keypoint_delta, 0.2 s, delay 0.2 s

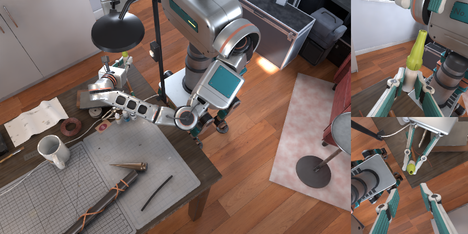R -236 833 878, 0 100 -1, -95 0 -31, 46. L -236 962 841, 24 36 90, 97 0 -25, 20. Camera 1107, -2 87 49, 100 2 0

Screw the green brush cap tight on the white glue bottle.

R505483512500501502500501502 L572496371427506514465506494
